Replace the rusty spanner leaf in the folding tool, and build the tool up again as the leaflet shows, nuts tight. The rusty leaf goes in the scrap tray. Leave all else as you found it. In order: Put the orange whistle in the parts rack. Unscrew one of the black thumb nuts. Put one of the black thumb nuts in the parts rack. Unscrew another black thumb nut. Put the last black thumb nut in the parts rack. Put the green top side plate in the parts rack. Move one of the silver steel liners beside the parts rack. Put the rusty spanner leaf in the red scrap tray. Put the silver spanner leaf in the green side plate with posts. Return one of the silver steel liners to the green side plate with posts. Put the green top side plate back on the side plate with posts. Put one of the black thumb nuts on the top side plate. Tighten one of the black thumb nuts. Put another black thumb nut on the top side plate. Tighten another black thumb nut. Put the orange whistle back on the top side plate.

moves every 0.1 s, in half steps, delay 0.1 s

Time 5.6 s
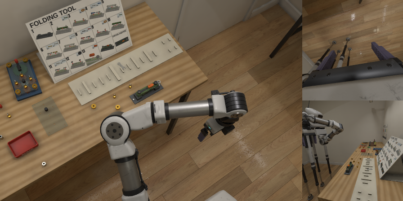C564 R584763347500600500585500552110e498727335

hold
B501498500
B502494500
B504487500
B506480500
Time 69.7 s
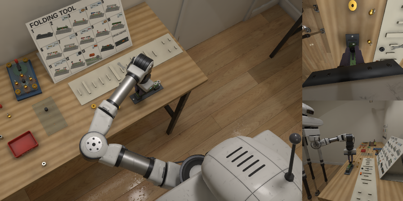C564 R519810408500600500422500562015e478756328

R500500500500388500500
R500500500500388500500
R500500500500390500500e501486497
R500500500500390500500
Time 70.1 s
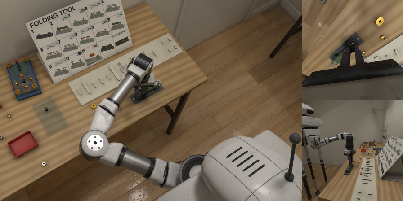C564 R519810408500600500404500473015e479751327

R500500500500388500500
R500500500500388500500
R498500501500388500500
R498500501500388500500
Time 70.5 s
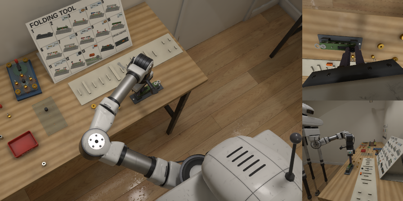C564 R520810409500600500446500416015e480747327

R498500501500388500500
R498500501501390502500
R498500501501390502500e508476499
R500500500500396500515
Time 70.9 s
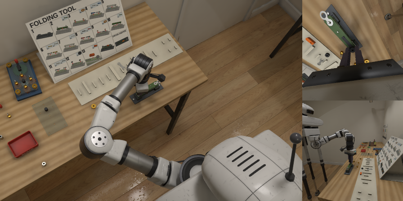C564 R519810409500600500526500403015e482741327

R500500500500434500507
R500500500500476500500
hold
hold
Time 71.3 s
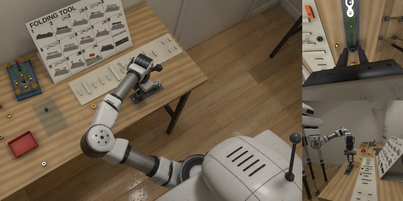C564 R519810409501600500569500428022e483738327

hold
R500500500500508500500
R500500500500546500500
R500500500500588500500
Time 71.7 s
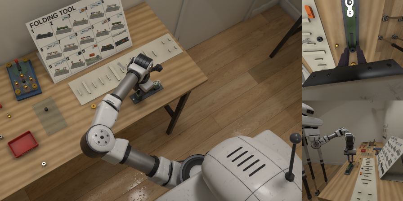C564 R519810409501600500568499426022e483738327

R500500500500608500500
R499500498500612500500
R500500500500612500500
R500500500500610500500
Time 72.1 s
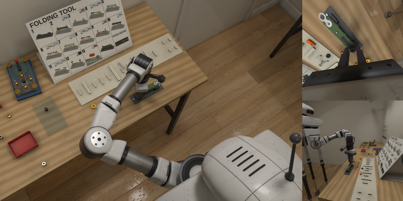C564 R519810409500600499501499400022e481743327

R501500502500610500500e493532503
R499500503502612499500
R500502500500612500500
R500502500500612500500
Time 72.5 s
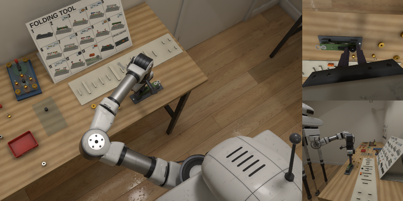C564 R519810409500600500426500432022e479749327

R500502500500612500500
R500500500500610500500
R500500500500610500500
R500500500500612500500
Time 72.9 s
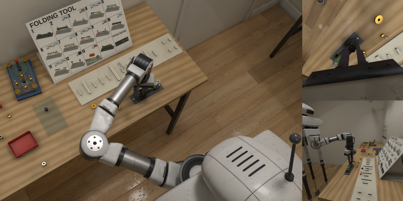C564 R519811408500600500402500519022e479754328

R500500500500612500500
R503500501500612500500
R501498502500612500500
R500498500500610500500
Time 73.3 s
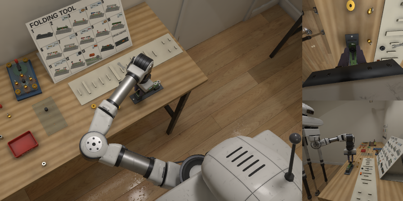C564 R519811408500600500440500580022e478757328

R500500500500610500500
R500500500500612500500e500520504
R500500500500612500500
R500502500500612500500
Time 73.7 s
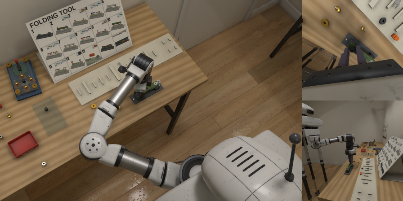C564 R518810408500600500519500598022e478761329

R498502501500612500500
R499502498500610500500
R499502498500610500500
R500500500500604500500
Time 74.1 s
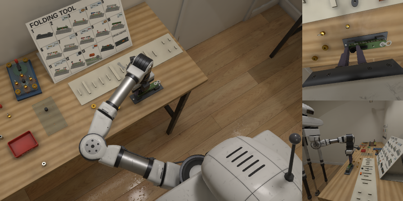C564 R518811409500600501585499552022e478764329

R500500500500566500500
R500500500
hold
R500500500500500500478
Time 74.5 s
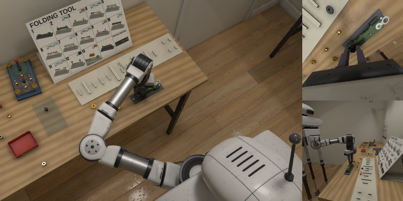C564 R518811409501600500600499505022e478765329

hold
hold
hold
hold
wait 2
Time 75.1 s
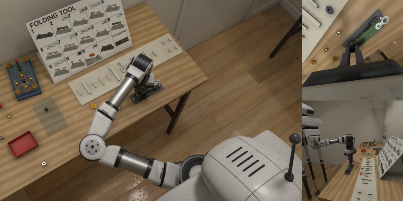C564 R518811409501600500600499504015e478765329

hold
R500500500500454500500
R500500500498406501500e500492500
R500498500498390501500
R500498500500390500500
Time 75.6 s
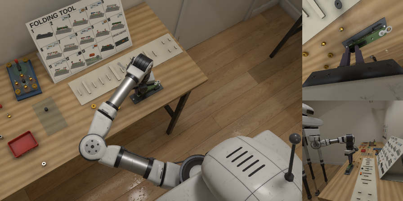C564 R518811409501600500593499538015e478764329

R500500500500388500500
R500500500500388500500e499494496
R500500500500388500500
R500500500500390500500
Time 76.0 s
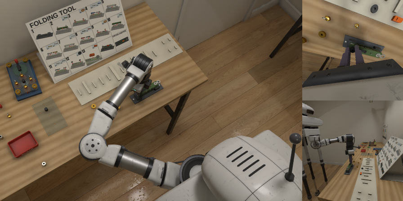C564 R518811408500600500534500594015e478761329

R500500500500390500500
R500500500500388500500
R500500500500388500500
R500498500500388500500
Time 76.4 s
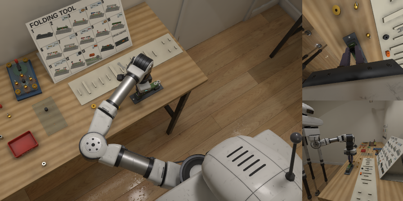C564 R519811408500600500454500589015e478758328

R502498499500388500500
R503498501500388500500
R500498500500388500500e503484497
R500500500502390499500
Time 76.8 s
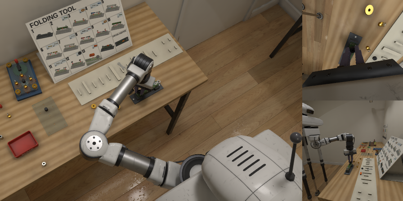C564 R519811408500600499403500525015e479754328

R500498500503390501500
R500498500500388500500
R500500500500388500500e504480499
R498500501500388500500
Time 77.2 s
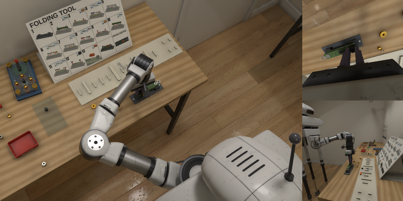C564 R520811408500600500416500445015e479750327

R498498501500388500500
R498498501500388500500
R500498500500390500500
R500498500500390500500e506478498
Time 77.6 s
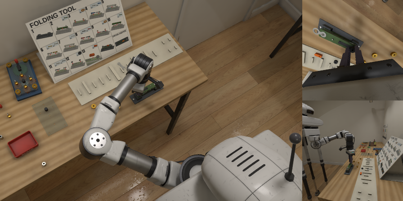C564 R519811409500600499485499401015e481744327

R500498500501388502500
R500498500501396502515
R500498500500434500507
hold
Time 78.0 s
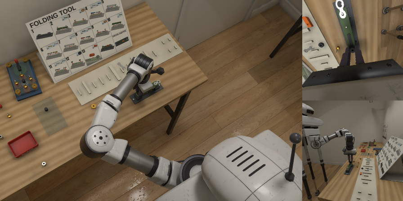C564 R519810409500600500561500421015e482739327

hold
hold
hold
R500502500500508500500
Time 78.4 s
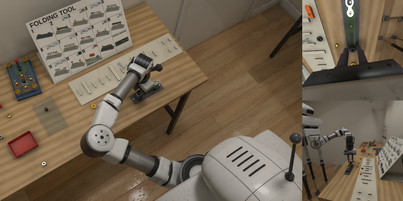C564 R519810409500600500569500428022e483738327

R500502500500546500500
R500500500500588500500
R500500500500608500500
R500500500500610500500e489534500
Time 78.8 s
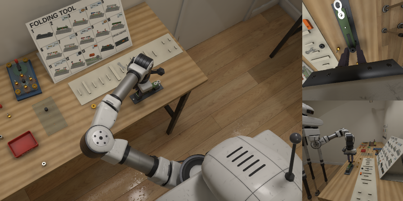C564 R519810409500600500541500409022e482740327

R500500500500610500500
R500500500500612500500
R500500500500612500500
R500500500500612500500
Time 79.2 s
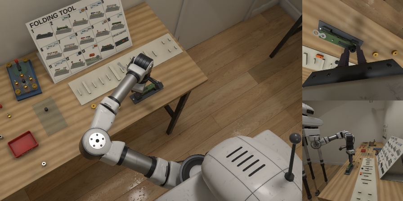C564 R519810409500600500460500408022e480747327

R500500500500612500500
R501500502500610500500
R500500500500610500500
R500500500500612500500
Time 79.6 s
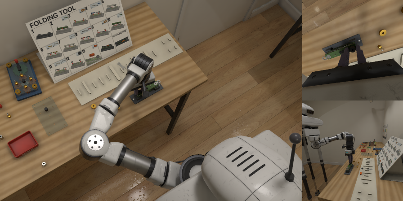C564 R519810408500600500403500478022e479752328

R500500500500612500500e497524503
R500500500500612500500
R499502498500610500500
R498500501500610500500
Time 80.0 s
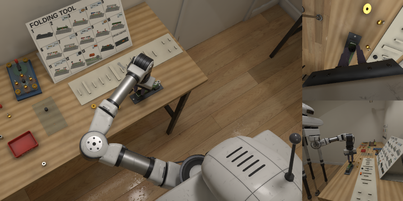C564 R519810408500600500413500549022e478756328

R499500503500612500500
R501500502500612500500
R502500499500612500500
R502500499500612500500
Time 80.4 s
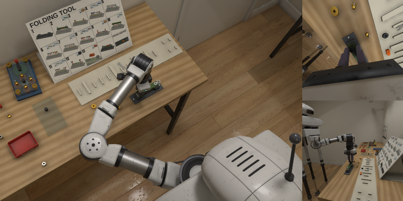C564 R518810408500600501477499597022e478759328

R500500500500610500500e500520504
R498500501498610501500
R500500500500612500500
R500500500500612500500
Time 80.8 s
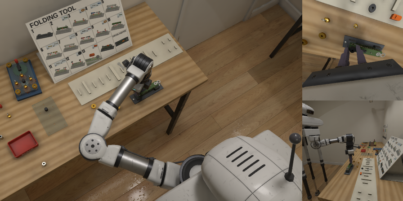C564 R518810409500600500557500582022e478763329

R500500500500612500500
R501500502500604500500
R500502500500564500500
R500500500500522500500
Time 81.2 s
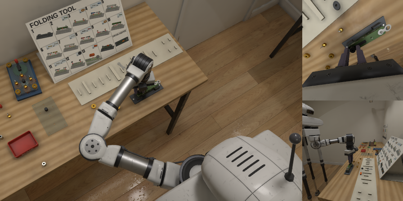C564 R518810409501600500599499515022e478765329

hold
R500500500500500500478
hold
hold
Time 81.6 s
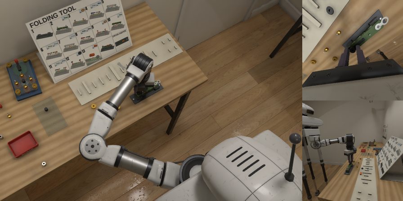C564 R518810409501600500600499505022e478765329

hold
hold
hold
R500500500500454500500
R500500500500408500500
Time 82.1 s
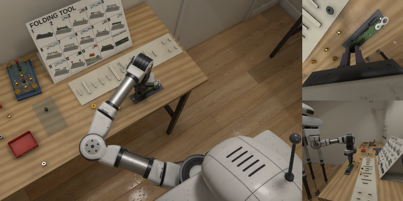C564 R518810409501600500600499505015e478765329

R500500500500390500500e499496498
R500500500500388500500
R502500499500388500500
R501500497498388501500
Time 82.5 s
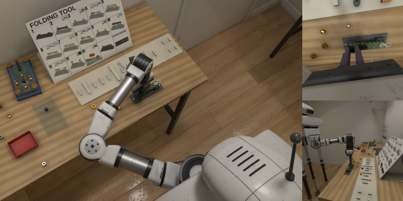C564 R518810409501600500570499572015e478764329

R500500500498390501500
R501500502500390500500
R501500502500388500500
R503500501500388500500
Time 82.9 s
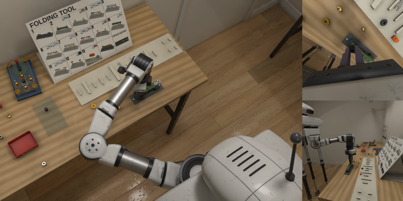C564 R518810408500600500494500600015e478760329

R500500500500388500500
R501500502502388499500
R501500502500388500500e501490497
R501500502500390500500
